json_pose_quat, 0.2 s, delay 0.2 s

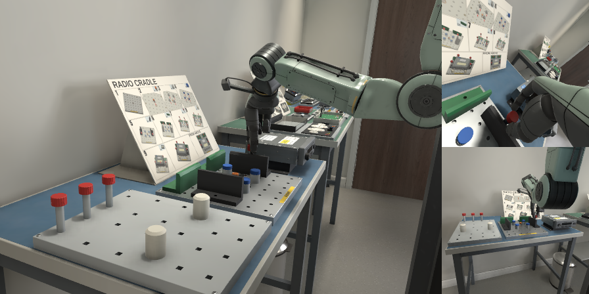R 214 -454 921, -1 -1 -100, -50 -87 1, 15, tips 16 33 149, 25 80 150, 8 54 84, -13 50 74. Base. Camera 737 384 1157, -44 -87 -24, -90 44 5
{"arm": {"position": [0.214, -0.454, 0.921], "rotation": [0.007, 0.966, -0.258, -0.002], "gripper": 0.015, "thumb": [0.016, 0.033, 0.149], "index": [0.025, 0.080, 0.150], "middle": [0.008, 0.054, 0.084], "ring": [-0.013, 0.050, 0.074]}, "base": [0.000, 0.000, 0.000]}

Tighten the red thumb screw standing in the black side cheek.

{"arm": {"gripper": 0.000, "thumb": [0.006, 0.048, 0.148], "index": [0.035, 0.066, 0.148], "ring": [-0.013, 0.050, 0.073]}}
